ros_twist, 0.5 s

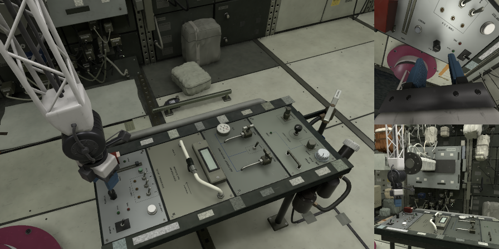R 555 9 101, 0 0 -100, 66 -75 0, 45. Camera 660 -466 735, 20 66 -72, 94 -34 -5

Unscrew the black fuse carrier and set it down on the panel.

twist: {linear: {x: 0.001, y: -0.003, z: -0.059}, angular: {x: 0.00, y: 0.00, z: -0.54}}
gripper: {position: 0.041}
